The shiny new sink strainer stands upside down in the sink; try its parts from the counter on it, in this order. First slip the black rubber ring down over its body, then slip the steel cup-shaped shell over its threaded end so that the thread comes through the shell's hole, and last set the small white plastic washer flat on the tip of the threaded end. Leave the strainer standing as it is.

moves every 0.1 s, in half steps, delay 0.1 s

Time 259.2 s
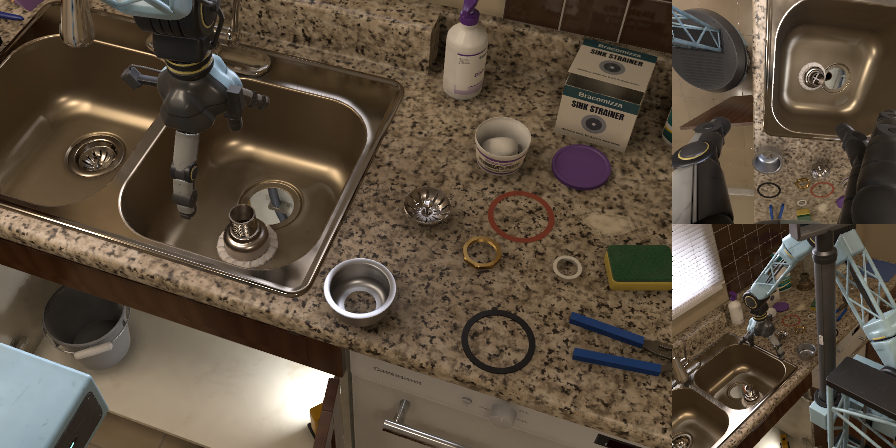C552 R452728454500600500529500596139t500417676i530622660m500579679r470622660e430576377

R594524450500480500500t500508499m500490499
R597524450500480500500t500507500m500489500
R597526450500478500500t500506500m500489500
R597526450500480500500t500507500m500489500
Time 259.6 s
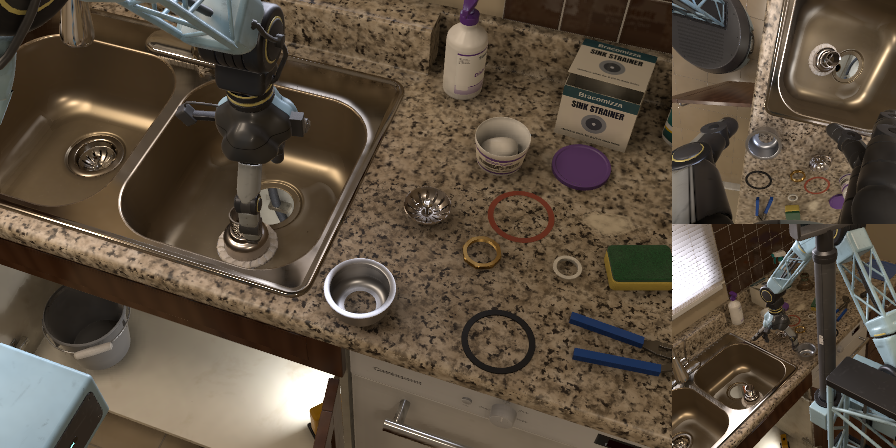C552 R472733444500600500514500599117t500426676i530622660m500566678r470622660e443579371

R597524450500480500500t500507500m500489500
R595526449500480500500t500508500m500489500
R597526450501480498500t500508499m500489500
R597526450501480498500t500509499m500488497
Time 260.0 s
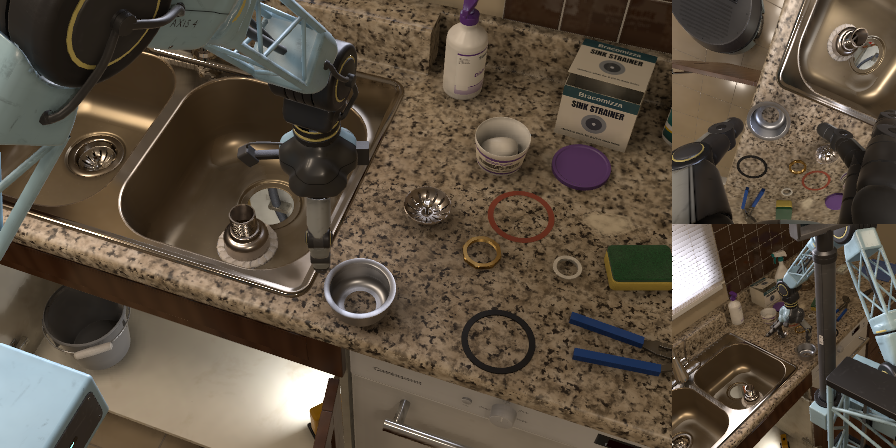C552 R493739434500600500499500600095t500434676i530622660m500553678r470622660e456585364

R595526449500478500500t500509500m500488492
R596526447500478500500t500509500m500488487
R598526448501480498500t500510500m500490485
R597526450501480498500t500509500m500490490
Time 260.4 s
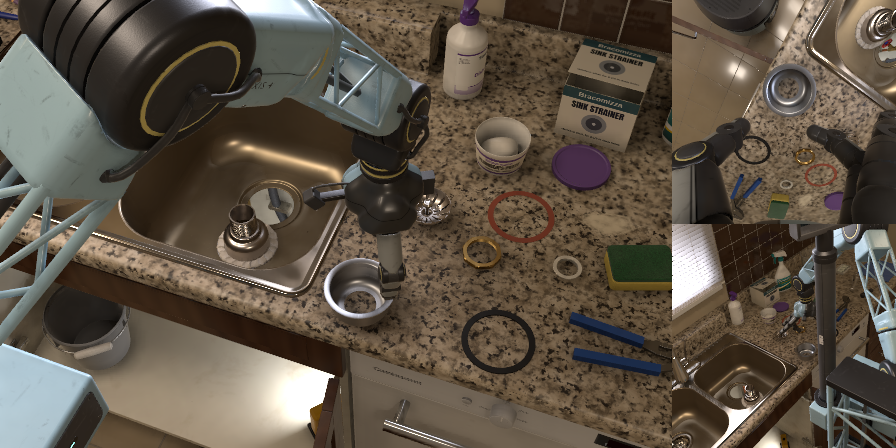C552 R513744423500600500483500599069t500444676i530622660m500537665r470622660e469592356

R596526451500480500500t500510496m500491495
R597526450500480500500t500510491m500490499
R597526450501480498500t500511486m500494499
R597526450501480498500t500511486m500495500
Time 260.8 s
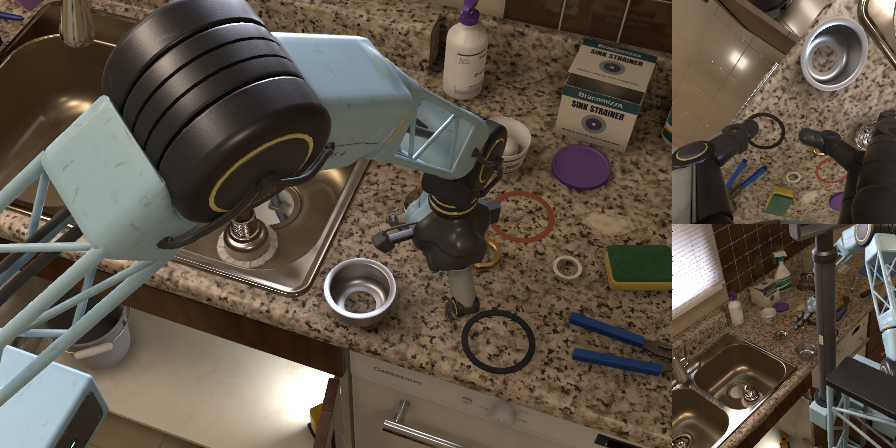C552 R534750413499600500468500595045t500458668i530622660m500526660r470622660e480602348

R597526450501480498500t500510490
R591536453501480498500t500508495
R580550458501482498500t500507499
R559562469501488498500t500506500
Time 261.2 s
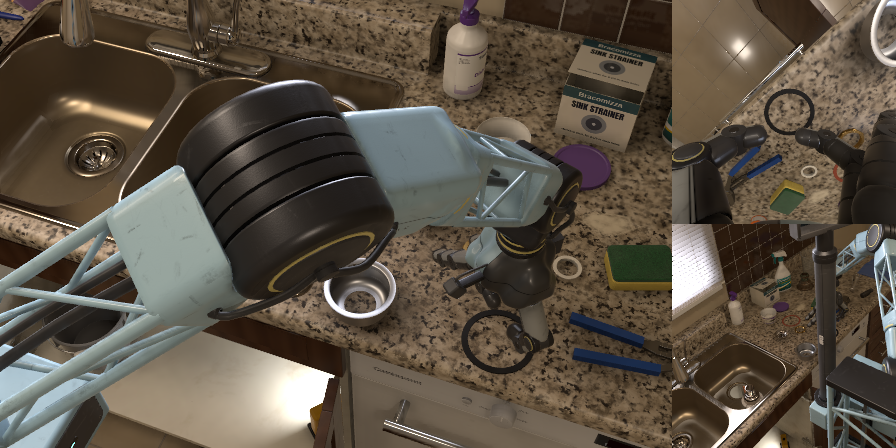C552 R553757403499600500455500589032t500469657i530622660m500524660r470622660e491614340

R539568479499492497500t500505501
R517558492t500504500i500502498m500497499r500502498
R506540499t500501500i500503497m500500499r500503497
R500524500m500498499
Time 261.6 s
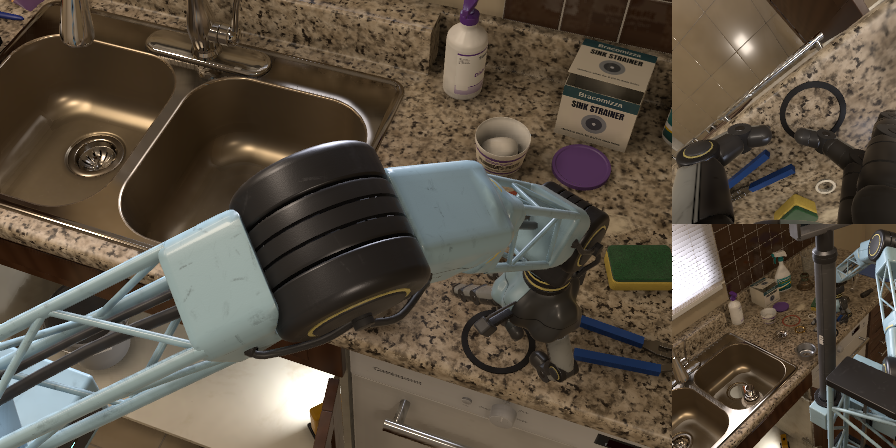C552 R558769400500600500452500588025t500473658i530621660m500522660r470621660e495624340

R498514499t500501500i500505496m500501501r500505496
Rm500501501
Ri500503497r500503497
hold
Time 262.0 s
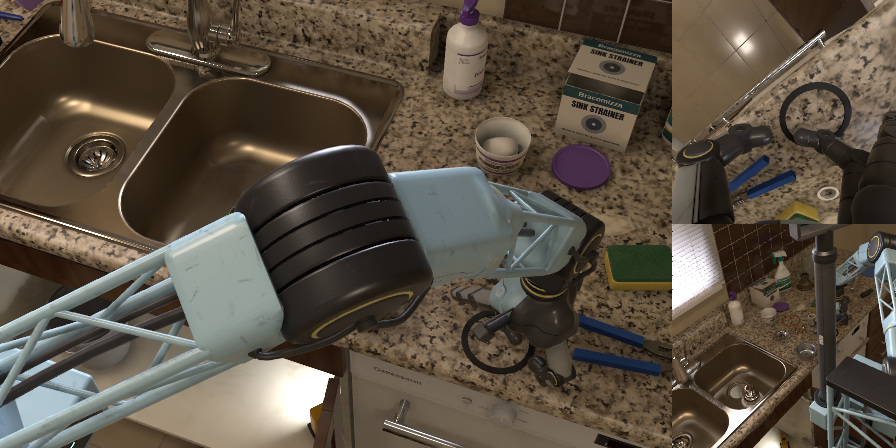C552 R558771400500600500452500588026t500474658i530625657m500523660r470625657e495625341

hold
R493512496
R486522492
R486526492
R493520496
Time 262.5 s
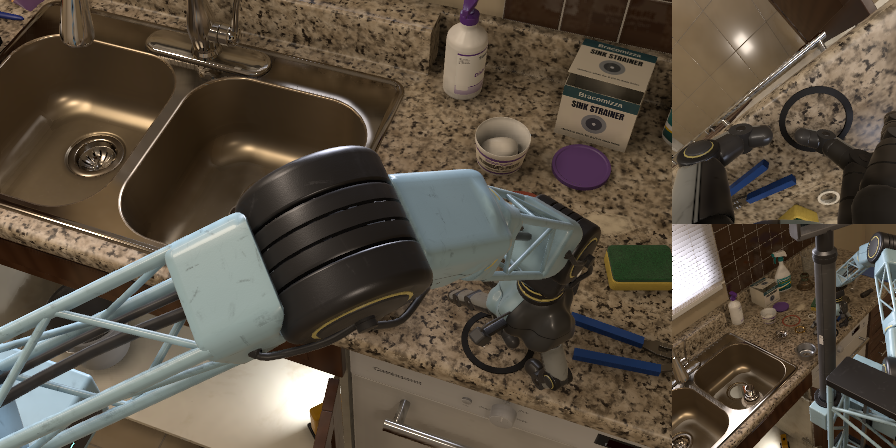C552 R556774399500600500452500588026t500474658i530625657m500523660r470625657e496626341

hold
hold
hold
hold
